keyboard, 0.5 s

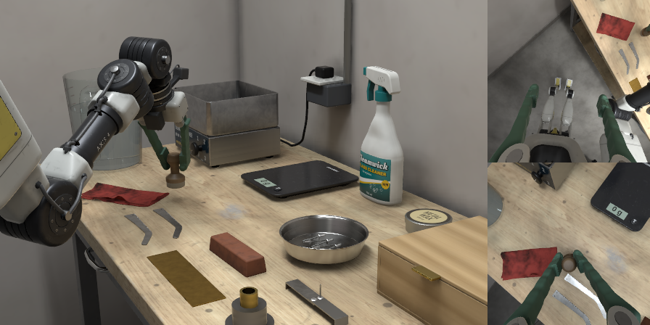R -151 403 1354, 13 91 39, 95 0 -31, 21. L -543 149 1217, 0 100 0, 95 0 -31, 124. Camera 1392, -1 29 96, 100 3 0

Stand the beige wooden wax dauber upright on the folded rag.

R> a101 f7 w39 q3 x8
